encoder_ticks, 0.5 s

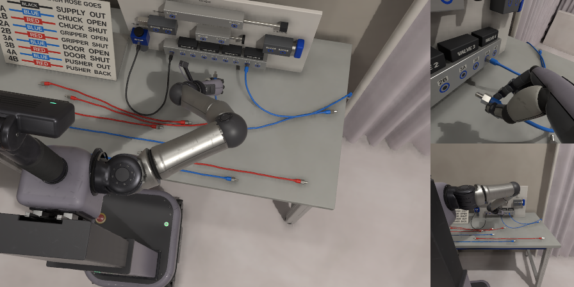R joints 104 65 39 115 27 75 -4, 489 -340 866, 59 2 -80, 3 -100 0, 3, tips 15 28 105, 14 48 106, 5 38 52, -9 37 47. Torso joints 797. Base. Camera -178 -425 2281, 30 4 -95, 9 -100 -2
3234,2792,2491,3357,2350,2897,2004,3,15,28,105,14,48,106,5,38,52,-9,37,47,797,0,0,2048

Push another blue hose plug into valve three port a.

3195,2713,2520,3206,2436,2854,2012,0,17,42,99,16,34,100,5,38,52,-9,37,47,797,0,0,2048
